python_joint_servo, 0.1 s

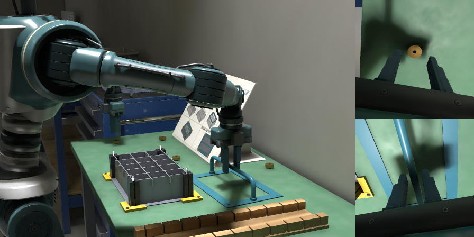R joints 77 33 -95 80 -99 76 -37, 521 -178 58, 0 0 -100, 100 -8 0, 25. L joints 87 74 -114 97 -94 64 20, 408 430 49, 0 0 -100, -7 -100 0, 46. Torso joints 478. Base. Camera -262 -1315 529, 46 86 -23, 88 -48 -3
right.servo_j([1.341, 0.577, -1.656, 1.392, -1.726, 1.333, -0.650])
right.gripper.move(0.025)
left.servo_j([1.522, 1.286, -1.985, 1.688, -1.647, 1.114, 0.349])
left.gripper.move(0.046)
torso.move(0.478)
base.move(0.000, 0.000, 0.000)

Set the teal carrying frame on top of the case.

right.gripper.move(0.001)
